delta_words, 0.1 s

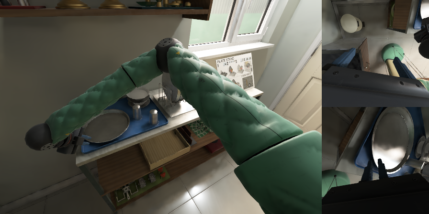R -350 511 389, 14 82 55, 20 -57 80, 15. L -588 261 181, 0 100 0, 98 0 21, 110. Base. Camera 571, 0 62 79, 100 -1 0

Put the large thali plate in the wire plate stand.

R left 1 down 3 tipaway 0 L right 0 B500500500
